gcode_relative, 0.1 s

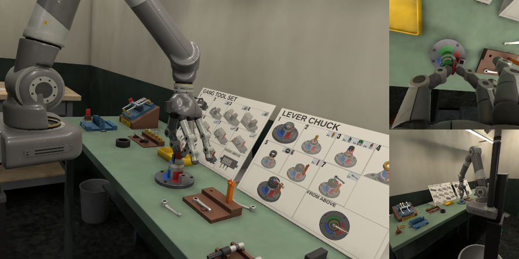R 409 -218 109, 0 -9 -100, -2 -100 9, 6, tips 0 -16 176, 30 95 176, 0 13 178, -30 99 175. Base. Camera -191 -857 390, 69 68 -24, 72 -69 12

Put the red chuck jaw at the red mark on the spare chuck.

G91 G1 X-0.1 Y0.0 Z3.4 A0.0 B0.0 C0.0 S11.4
